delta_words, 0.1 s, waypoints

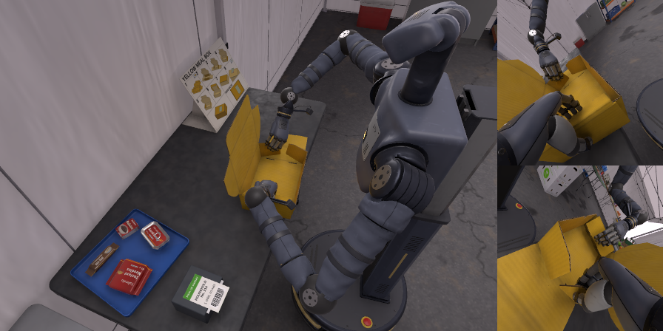R 87 944 968, -34 94 0, -4 -2 -100, 0, tips 13 37 124, 19 51 124, 2 52 126, -13 52 122, -28 52 110. L 52 944 690, 3 99 12, -28 13 -95, 55, tips 15 -16 125, 21 -86 125, 4 -87 125, -12 -82 121, -28 -81 110. Base. Camera 1759, -2 73 68, 100 3 0

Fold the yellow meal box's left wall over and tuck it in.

R left 1 down 1 cw 1 open 8t501495500i499507500m499508500r500506500l500508500 L left 2 down 6 near 3 tipnear 1 close 15t501499500i500505500m500505500r500502500l500500500 B500500500
